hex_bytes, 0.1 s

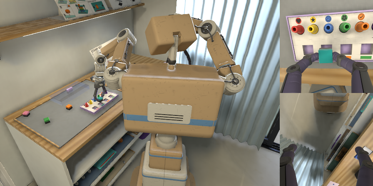R 244 520 1184, 0 100 0, -99 0 14, 126, tips 0 -74 146, 0 74 147. L -292 748 1121, -12 99 -2, 54 8 84, 24, tips 0 19 146, 0 -22 146. Base. Camera 1600, -1 54 84, 100 2 0

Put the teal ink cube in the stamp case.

8008008008008008000008008008008008008007FF8068458277E3806ED7800800800800800800800800800
